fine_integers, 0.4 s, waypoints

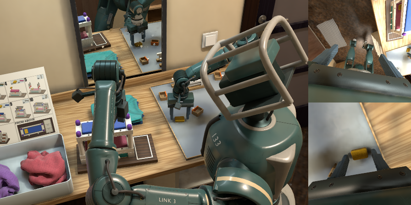R 330 -443 34, 0 0 -100, 95 32 0, 60. L 406 95 435, 0 0 -100, 0 -100 0, 110. Base. Camera 72 797 1205, 22 -72 -65, -96 -28 -1
33026,-44278,3449,18338,25469,50,6000,40567,9500,43490,31412,14,4,11000,0,0,0

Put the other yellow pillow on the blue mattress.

33010,-44312,2448,18340,25450,56,6000,40580,9525,43465,31412,15,3,11000,-5,1,0
